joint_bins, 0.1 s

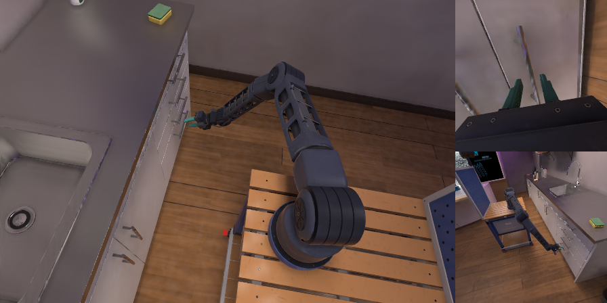R joints 81 96 25 72 82 35 -73, 650 -730 222, 86 0 -50, -50 0 -86, 36. Camera 402 158 1469, 0 -51 -86, -98 -15 9

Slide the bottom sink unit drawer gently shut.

129 127 128 129 128 128 128 83
